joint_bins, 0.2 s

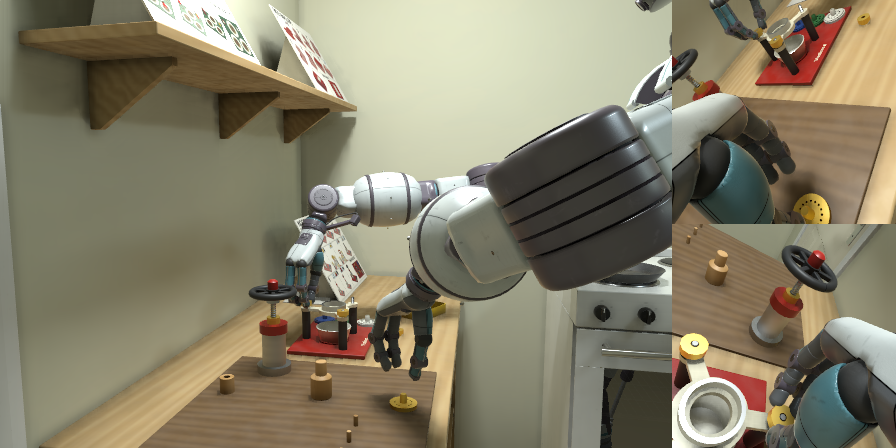R joints 83 29 -70 60 98 -66 -59, 845 -122 114, -1 -2 -100, 18 98 -2, 17, tips 21 38 153, 34 76 154, 8 75 154. L joints 80 62 -94 129 34 -51 51, 528 151 87, 0 1 -100, -85 53 0, 40, tips 21 -28 153, 34 -88 154, 9 -88 154. Torso joints 525. Base. Camera 282 1089 457, 37 -92 -12, -93 -37 -1

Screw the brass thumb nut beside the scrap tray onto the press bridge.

125 141 120 156 100 160 202 5 128 128 128 128 128 128 128 128 128 128 128 128 128 128 128 128 85 128 128 128 128 128 128 128 128 128 129 128 128 128
